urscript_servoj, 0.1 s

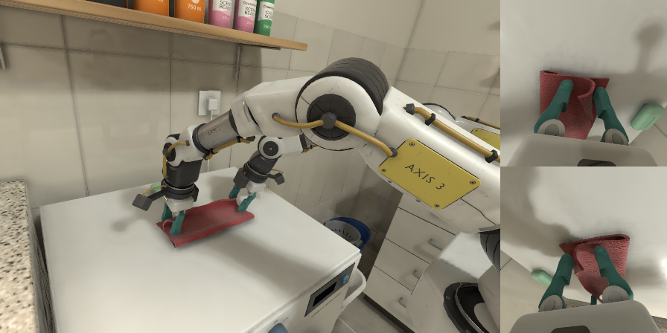R joints -28 71 16 44 -19 46 -49, 588 175 880, 29 19 -94, -96 3 -29, 32. L joints 29 59 17 67 -20 46 -99, 589 367 877, 17 7 -98, 99 -1 17, 32. Torso joints 653. Camera 117 573 1256, 68 -61 -40, -62 -77 12
servoj([-0.4818, 1.2385, 0.2719, 0.7755, -0.3323, 0.7975, -0.8517]) # right
rq_move(143) # right
servoj([0.5094, 1.0227, 0.2894, 1.1777, -0.3449, 0.7963, -1.7298]) # left
rq_move(142) # left
set_torso([0.653])

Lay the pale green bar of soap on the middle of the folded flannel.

servoj([-0.4674, 1.1576, 0.2727, 0.8734, -0.3306, 0.7822, -0.8405]) # right
servoj([0.5051, 0.9806, 0.2937, 1.1939, -0.3435, 0.7919, -1.7196]) # left
